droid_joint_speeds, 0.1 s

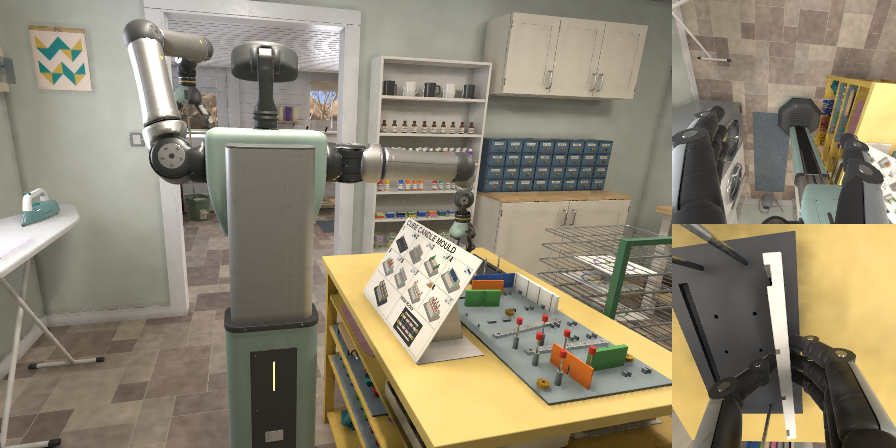R joints 93 97 -108 69 -75 1 -27, 284 -775 904, -2 -6 -100, 1 100 -6, 7, tips 0 -14 145, 23 10 146, 0 11 147, -23 11 146. L joints 161 16 -146 84 -84 67 -144, 511 228 1365, 0 0 -100, 0 -100 0, 126, tips 0 76 145, 23 -74 147, 0 -74 147, -23 -74 147. Torso joints 784. Base. Camera -1048 56 1432, 94 -23 -26, -23 -97 3

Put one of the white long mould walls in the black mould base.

[-0.01, -0.04, 0.00, -0.04, 0.00, 0.02, 0.00, 1.00, 0.000, 0.000, 0.000, 0.000, 0.000, 0.000, 0.000, 0.000, 0.000, 0.000, 0.000, 0.000, 0.00, 0.00, 0.00, 0.00, 0.00, 0.00, 0.00, 0.00, 0.000, 0.000, 0.000, 0.000, 0.000, 0.000, 0.000, 0.000, 0.000, 0.000, 0.000, 0.000, 0.000, 0.000, 0.000, 0.00]
